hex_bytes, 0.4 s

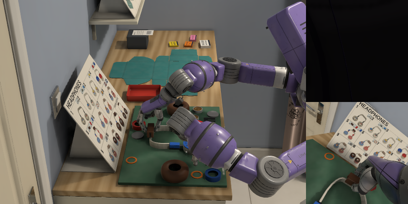R -36 926 1469, -5 100 0, -100 -5 8, 20, tips 15 29 124, 24 63 125, 7 64 125, -10 42 56. L 124 910 1253, 0 100 0, -45 0 -89, 31, tips 15 -24 124, 24 -70 125, 6 -70 125, -10 -41 66. Base. Camera 988, -1 48 87, 100 3 0

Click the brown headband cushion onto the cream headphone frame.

7ED7FD8227FE7FE82CF18800800800800800800800800800800800800800800800800800800AE1800800800800800800800800800800800800800800800
